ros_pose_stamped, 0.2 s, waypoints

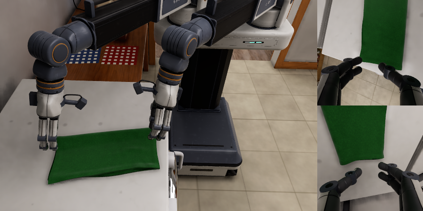R 704 -548 948, 27 -16 -95, 95 19 24, 34, tips 0 -26 145, 12 25 146, -12 25 146. L 664 -281 949, 31 -22 -92, -94 -19 -27, 34, tips 0 26 145, 12 -25 146, -12 -25 146. Camera 1105 -269 1479, -71 0 -70, -2 100 2
right_pose: {position: {x: 0.7041, y: -0.5475, z: 0.9475}, orientation: {x: 0.637, y: 0.754, z: 0.028, w: 0.158}}
right_gripper: {position: 0.0338}
right_thumb: {thumb_x: 0.0000, thumb_y: -0.0260, thumb_z: 0.1452}
right_index: {index_x: 0.0115, index_y: 0.0250, index_z: 0.1463}
right_middle: {middle_x: -0.0115, middle_y: 0.0248, middle_z: 0.1463}
left_pose: {position: {x: 0.6640, y: -0.2812, z: 0.9489}, orientation: {x: -0.748, y: 0.635, z: -0.194, w: 0.015}}
left_gripper: {position: 0.0337}
left_thumb: {thumb_x: 0.0000, thumb_y: 0.0262, thumb_z: 0.1453}
left_index: {index_x: 0.0115, index_y: -0.0247, index_z: 0.1462}
left_middle: {middle_x: -0.0115, middle_y: -0.0246, middle_z: 0.1463}

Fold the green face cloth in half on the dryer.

right_pose: {position: {x: 0.6814, y: -0.5516, z: 0.9663}, orientation: {x: 0.638, y: 0.754, z: 0.028, w: 0.157}}
right_gripper: {position: 0.0326}
right_thumb: {thumb_x: 0.0000, thumb_y: -0.0258, thumb_z: 0.1454}
right_index: {index_x: 0.0115, index_y: 0.0250, index_z: 0.1465}
right_middle: {middle_x: -0.0115, middle_y: 0.0247, middle_z: 0.1464}
left_pose: {position: {x: 0.6376, y: -0.2611, z: 0.9677}, orientation: {x: -0.748, y: 0.635, z: -0.193, w: 0.015}}
left_gripper: {position: 0.0320}
left_thumb: {thumb_x: 0.0000, thumb_y: 0.0253, thumb_z: 0.1454}
left_index: {index_x: 0.0115, index_y: -0.0249, index_z: 0.1463}
left_middle: {middle_x: -0.0115, middle_y: -0.0247, middle_z: 0.1464}
